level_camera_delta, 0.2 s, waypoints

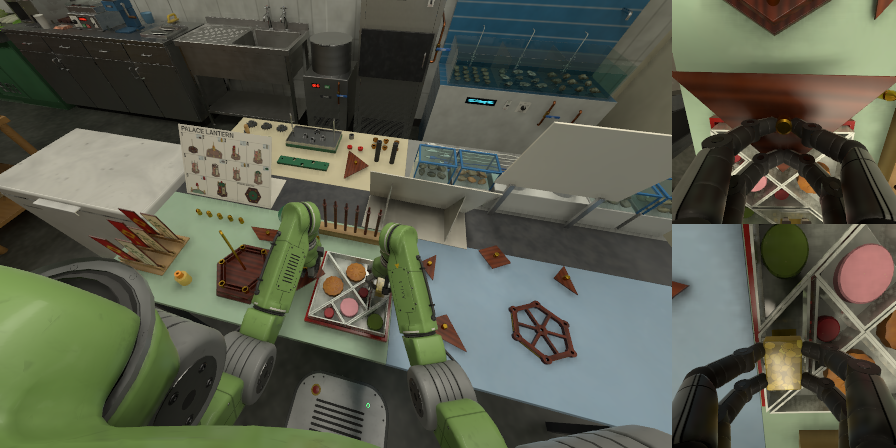R 153 733 318, 1 100 0, -97 1 24, 32, tips 18 -24 146, 18 24 146, -18 24 145, -18 -24 145. L -81 684 347, 0 100 0, 24 0 97, 9, tips 18 12 146, 18 -13 146, -18 -5 145, -18 5 145. Base. Camera 1650, 0 79 61, 100 0 0

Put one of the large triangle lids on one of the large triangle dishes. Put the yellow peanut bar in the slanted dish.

R501504500500500500485t500517494i501474490m501474490r501527488 L500500500500500500491t500470481i502542471m500539469r500461469
